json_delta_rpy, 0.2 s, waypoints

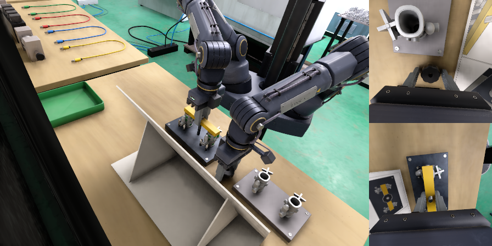R 506 -104 939, -1 0 -100, -95 31 1, 22. L 584 41 866, 0 0 -100, 95 -31 0, 58. Base. Camera 1045 99 1425, -67 -32 -67, -52 85 11

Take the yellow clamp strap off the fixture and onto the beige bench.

{"right": {"position": {"x": 0.2, "y": 0.0, "z": 16.1}, "grip": 0.00}, "left": {"position": {"x": 0.2, "y": -0.1, "z": 24.1}, "rotation": {"roll": 0.0, "pitch": 0.1, "yaw": 1.0}, "grip": 0.55}, "base": {"forward": 0.0, "left": -0.1, "turn_left": 0.0}}
